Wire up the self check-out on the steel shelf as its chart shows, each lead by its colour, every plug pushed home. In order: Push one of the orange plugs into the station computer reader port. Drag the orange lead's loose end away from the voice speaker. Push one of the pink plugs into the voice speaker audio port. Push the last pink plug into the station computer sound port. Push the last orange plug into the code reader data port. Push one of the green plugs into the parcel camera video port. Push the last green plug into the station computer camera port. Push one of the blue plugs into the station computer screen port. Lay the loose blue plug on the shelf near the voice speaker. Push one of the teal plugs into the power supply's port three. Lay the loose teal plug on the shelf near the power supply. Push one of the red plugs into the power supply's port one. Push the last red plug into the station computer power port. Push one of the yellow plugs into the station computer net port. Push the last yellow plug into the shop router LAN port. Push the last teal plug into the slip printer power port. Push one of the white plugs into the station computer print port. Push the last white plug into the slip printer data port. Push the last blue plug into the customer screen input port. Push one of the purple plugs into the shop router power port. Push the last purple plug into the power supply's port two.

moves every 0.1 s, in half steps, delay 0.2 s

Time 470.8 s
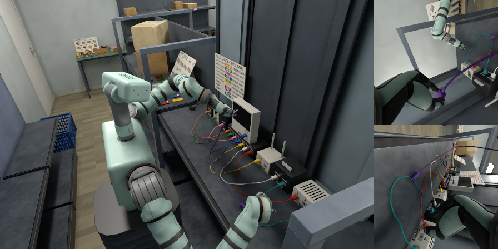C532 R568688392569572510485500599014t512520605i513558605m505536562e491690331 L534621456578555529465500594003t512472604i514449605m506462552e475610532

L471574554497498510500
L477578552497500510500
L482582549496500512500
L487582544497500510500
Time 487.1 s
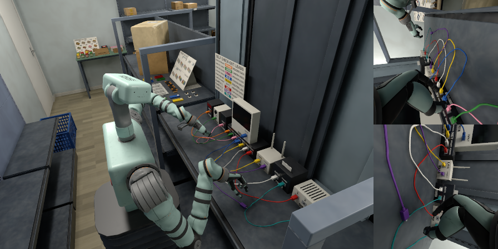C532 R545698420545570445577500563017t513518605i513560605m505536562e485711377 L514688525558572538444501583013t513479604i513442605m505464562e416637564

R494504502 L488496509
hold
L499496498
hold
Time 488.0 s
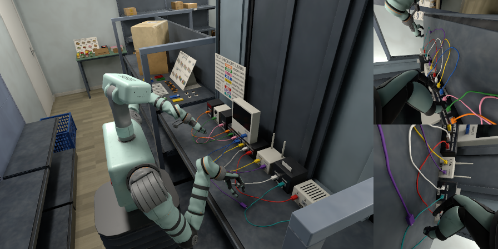C532 R544700422542570442581500559017t513518605i513560605m505536562e483712381 L510688529557572539443501582013t513479604i513442605m505464562e412634563

hold
hold
R502508493503500501500
R506522487506500504500
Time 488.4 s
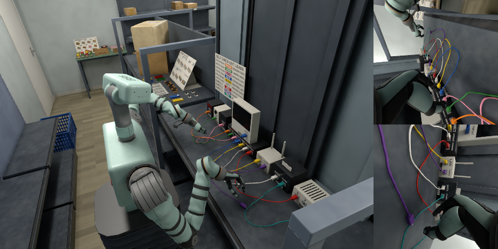C532 R544700421542570442581500559017t513518605i513560605m505536562e483712380 L510688529557572539443501582013t513479604i513442605m505464562e412634563

R511538479507498506500e501502457
R514548475509496507500e503500445
R510546481508498505500e499498453
R505536490505498502500
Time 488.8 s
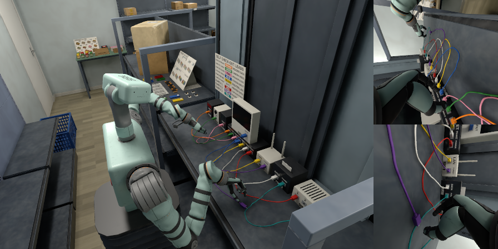C532 R546708418540574446580501560017t513518605i513560605m505536562e483712372 L510688529557572539443501582013t513479604i513442605m505464562e412634563

R500526496
R499516498
R497506499
hold
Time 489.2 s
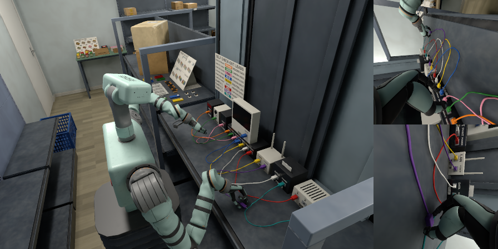C532 R547715417539576448580500560017t513518605i513560605m505536562e483712367 L510688529557572539443501582013t513479604i513442605m505464562e412634563

hold
Rt501504500i500498500
Rt501506500i500496500
hold
Rt501506500i500496500
Rt501505500i500496500
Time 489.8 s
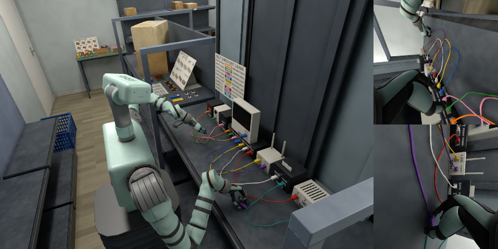C532 R547715417539576448580500560013t512521605i513559605m505536562e482712366 L510688529557572539443501582013t513479604i513442605m505464562e412634563

Rt501505500i500495500
Rt500506500i500495500
Rt500506500i500495500
Rt501502500
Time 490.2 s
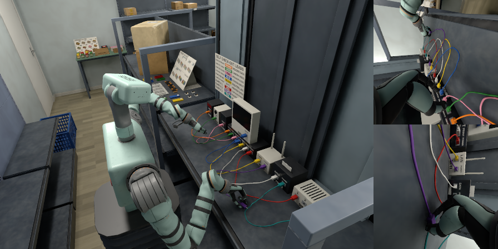C532 R547715417539576448580500560007t512526605i513555605m505536562e482712366 L510688529557572539443501582013t513479604i513442605m505464562e412634563

Rt501506498i501493498
Rt502512495i502488495m500500497
Rt502517493i503483493
Rt502514495i502487495
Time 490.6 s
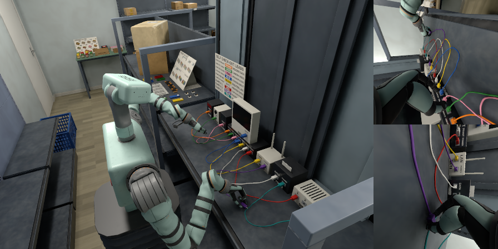C532 R547715417539576448580500560004t512528605i513553606m505536562e482712366 L510688529557572539443501582013t513479604i513442605m505464562e412634563

R499496496t501507498i501494499m500500497
R500490496t501508498i501493498
R502482495t501507498i501493498m500500497
R503468492500496500500m500500497
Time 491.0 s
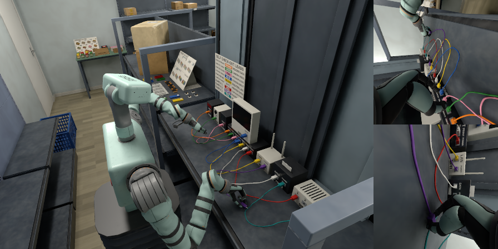C532 R547715417539576448580500560003t512529604i513553605m505537559e482712367 L510688529557572539443501582013t513479604i513442605m505464562e412634563

R504456488501492502500
R509456477501486502500
R515460466500478500500t501508498m500501498
R520468456500472500500t501510497i501491497e524476429
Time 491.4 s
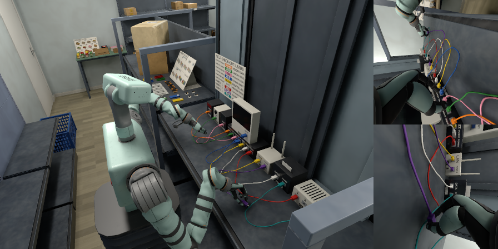C532 R548707415542576451576501565004t512528604i513553605m505537555e484711367 L510688529557572539443501582013t513479604i513442605m505464562e412634563

R525474448502468499500t501511496i502489496m500501498e523466408
R529480446502466499500t501513496i502487496
R528486449500464500500t501515495i502486495
R530488454500462500500t502516494i503485494
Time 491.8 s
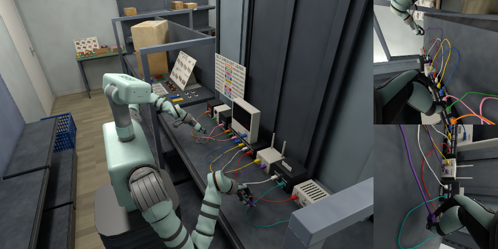C532 R553701406551576460561500579004t512529604i513552605m505538553e489704349 L510688529558572539443501582013t513479604i513442605m505464562e412634563

R529488459500462500500
R531490464500464500500
R536490471502464499500i502485495
R537490479502464499500
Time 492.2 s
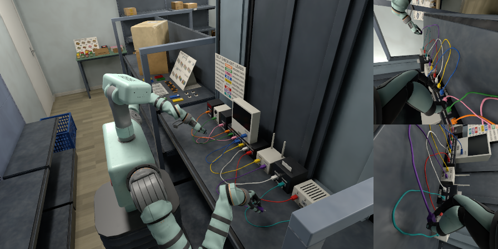C532 R561699397560576476536501593003t512529604i514552605m505538553e490693331 L510688528558572539443501582013t513479604i513442605m505464562e412634563

R537490486500464500500
R542492493500464500500e527470492
R544494496500464500500e531478503
R548494503500464500500
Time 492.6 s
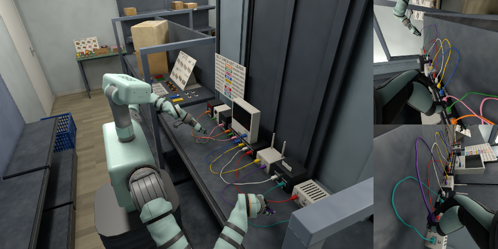C532 R570698394564576493509501600003t512530604i514553605m505538553e494684326 L510688528557572539443501582013t513479604i513442605m505464562e412634563

R553494510500464500500
R560496516500466500500
R564500521502470499500
R561502524501476497500
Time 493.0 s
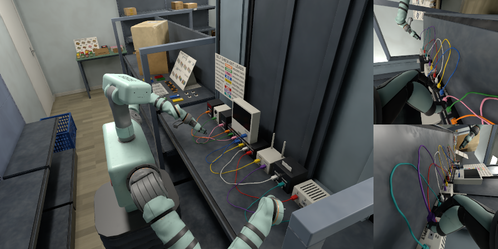C532 R582697396563577511482501598003t512530604i514553605m505538553e505680331 L510688528557572540443501582013t513479604i513442605m505464562e412634563

R552502525499484498500
R534502521499490498500
R518500514
Rt502512496i501486495
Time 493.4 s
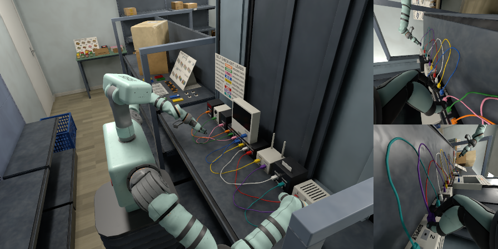C532 R595699402561576522466500594003t512530604i514553605m505538553e515678342 L510688529557572540443501582013t513479604i513442605m505464562e412634563

R498498501498500501500t502507498i500491497
R497498499t502505499i500492498
hold
R500500500i501493498
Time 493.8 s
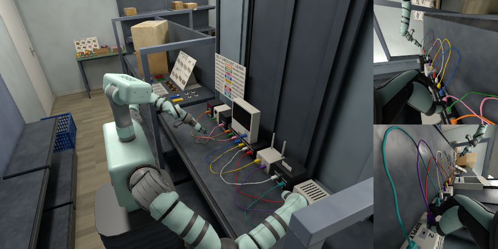C532 R596699403560577522465500594004t513529604i513553605m505538553e516677343 L510688528557572540443501582013t513479604i513442605m505464562e412634563

R507510502501498504500t500507498
R515522505501496508500
R520528507500496511500
R523528509500496511500t500508498i501492498
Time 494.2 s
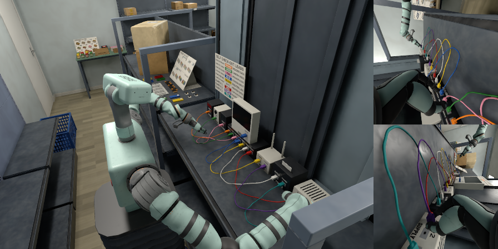C532 R598701403558578523464499593004t514528605i513552605m505538553e518677347 L510688528557572540443501582013t513479604i513442605m505464562e412634563

R519516506500498506500t500510497i501491497
R514504503499500503500t500512496i502489496
R507498502t500509497i502490497
R500496500t500507498i501493498
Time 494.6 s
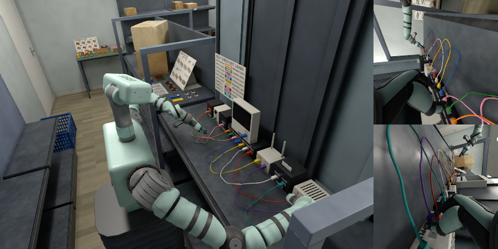C532 R603707405552581525462496592004t513529605i513552605m505538553e523675354 L510688529557572539443501582013t513479604i513442605m505464562e412634563

hold
hold
R500496500
R505494502
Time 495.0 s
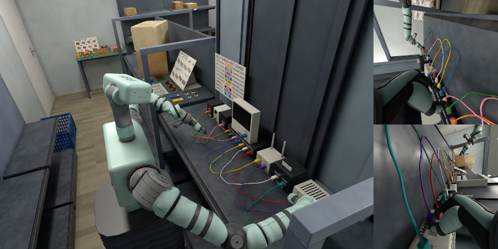C532 R603707405552582524462497592004t513528605i513553605m505538553e523675354 L510688528557572539443501582013t513479604i513442605m505464562e412634563

R510494503
R510496503
R508496503
R507496502i501492498
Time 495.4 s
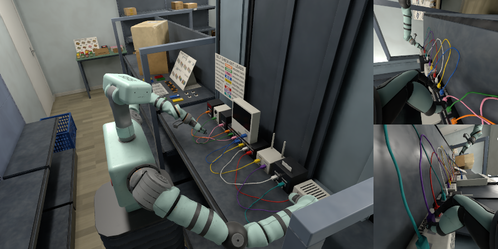C532 R605706406552582525462497592004t513528605i513553605m505538553e524673356 L510688529557572539443501582013t513479604i513442605m505464562e412634563

Rt499509497i502490497
R504498500t499511496i502489496
Rt499513496i502487496
Rt499514495i502486495
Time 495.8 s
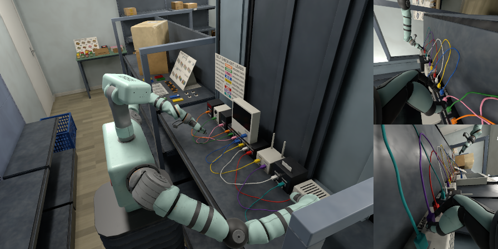C532 R606706406552582524462497592004t514529604i513552605m505538553e525672358 L510688528558572539443501582013t513479604i513442605m505464562e412634563

Rt499515494i502484494
R500500500503500492500
R500500500506500487500t499515495
R500500500507500485500
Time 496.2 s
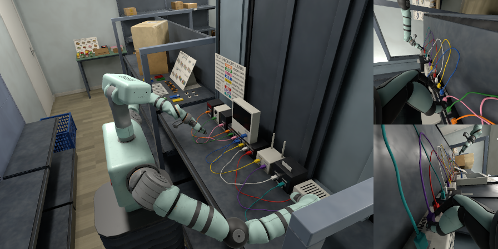C532 R606706406553581525462497592003t514529604i513552605m505538553e525673357 L510688528557572539443501582013t513479604i513442605m505464562e412634563

R500500500507500485500
hold
hold
hold
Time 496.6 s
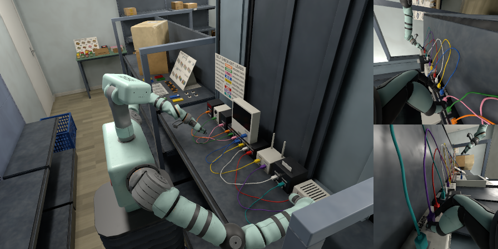C532 R606706406561574528461497592003t514529604i513552605m505538553e522677355 L510688528558572539443501582013t513479604i513442605m505464562e412634563

Rt499522491i504478491
Rt500524489i505475489
R503496501t500525489i505475488
hold
